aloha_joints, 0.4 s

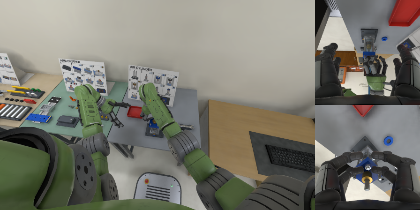R joints -37 16 49 36 137 125 -145, 494 120 152, 0 0 -100, 75 -66 0, 15, tips 18 -15 130, 18 15 131, -18 16 130, -18 -16 130. L joints 34 -11 75 35 142 165 -96, 449 281 201, 0 -65 -76, 100 0 0, 126, tips 18 74 147, 18 -74 147, -18 -74 147, -18 74 147. Torso joints 822. Base. Camera 106 13 839, 58 8 -81, 14 -99 0
[0.585, -0.198, 1.318, 0.611, 2.481, 2.882, -1.683, 1.00, 0.018, 0.074, 0.147, 0.018, -0.074, 0.147, -0.018, -0.074, 0.147, -0.018, 0.074, 0.147, -0.652, 0.272, 0.852, 0.625, 2.383, 2.173, -2.531, 0.12, 0.018, -0.015, 0.130, 0.018, 0.015, 0.131, -0.018, 0.016, 0.130, -0.018, -0.016, 0.130, 0.822, 0.000, 0.000, 0.000]

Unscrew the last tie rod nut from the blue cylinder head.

[0.586, -0.199, 1.319, 0.610, 2.481, 2.882, -1.684, 1.00, 0.018, 0.074, 0.147, 0.018, -0.074, 0.147, -0.018, -0.074, 0.147, -0.018, 0.074, 0.147, -0.630, 0.275, 0.775, 0.740, 2.343, 2.230, -1.849, 0.12, 0.018, -0.015, 0.130, 0.018, 0.016, 0.131, -0.018, 0.016, 0.130, -0.018, -0.016, 0.130, 0.822, 0.000, 0.000, 0.000]
